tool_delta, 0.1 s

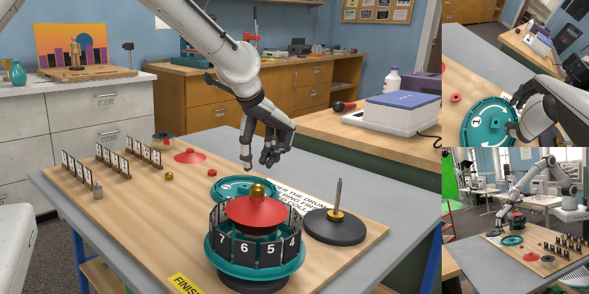R 104 357 878, -8 100 1, 77 6 63, 43, tips 21 33 177, 33 98 178, 8 98 178, -14 57 94, -30 56 84. Base. Camera 465, 1 34 94, 100 -2 0

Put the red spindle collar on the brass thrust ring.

R541496513498499500488t501511498i500494499m500495499r500501497l500500498 B500500500
